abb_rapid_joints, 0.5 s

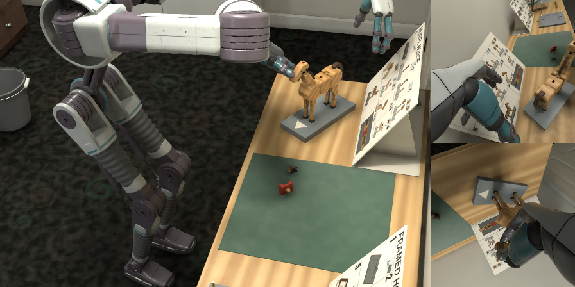R joints 124 4 -114 129 37 -103 3, 554 92 225, 87 -49 -11, 26 64 -72, 3, tips 21 42 152, 24 76 154, 9 55 79. L joints 78 57 -37 94 94 -83 -17, 715 337 249, -21 -10 -97, -66 75 6, 119, tips 21 14 152, 30 -130 154, 6 -130 154. Torso joints 466. Camera 1038 -1330 1290, -35 66 -66, 91 41 -7
T_ROB_R: MoveAbsJ [124.4,3.8,-113.9,129.1,37.1,-103.3,3.1], vmax, fine, tool0;
T_ROB_R: g_MoveTo 2.8;
T_ROB_R: Set_thumb [20.9,42.1,152.5];
T_ROB_R: Set_index [23.7,75.5,154.1];
T_ROB_R: Set_middle [9.1,55.1,79.5];
T_ROB_L: MoveAbsJ [77.7,56.8,-37.2,93.7,94.0,-83.4,-16.9], vmax, fine, tool0;
T_ROB_L: g_MoveTo 119.0;
T_ROB_L: Set_thumb [21.4,13.6,151.9];
T_ROB_L: Set_index [29.9,-129.6,153.6];
T_ROB_L: Set_middle [5.8,-130.1,154.5];
Set_torso [465.6];

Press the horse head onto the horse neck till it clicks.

T_ROB_R: MoveAbsJ [123.6,3.6,-115.4,129.3,34.8,-103.3,4.1], vmax, fine, tool0;
T_ROB_R: g_MoveTo 0.0;
T_ROB_R: Set_thumb [25.9,67.1,143.5];
T_ROB_R: Set_index [27.7,51.8,144.3];
T_ROB_R: Set_middle [9.1,56.1,78.5];
T_ROB_L: Set_thumb [21.4,13.5,151.9];
